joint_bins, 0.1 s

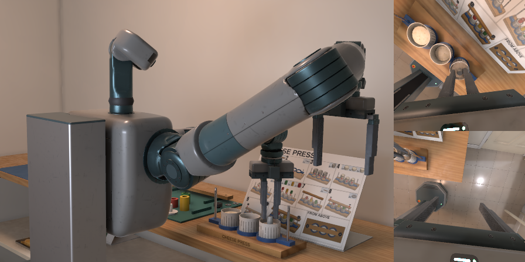R joints 17 119 4 120 -55 94 -152, 352 -482 330, 0 0 -100, 0 -100 0, 128. L joints 82 -3 -77 92 -98 103 -35, 511 -144 102, 0 0 -100, 79 -62 0, 25. Torso joints 705. Base. Camera -814 -1181 592, 69 71 -14, 72 -70 1

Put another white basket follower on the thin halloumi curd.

128 128 128 128 128 128 128 255 131 135 132 136 133 131 130 61 128 128 128 128
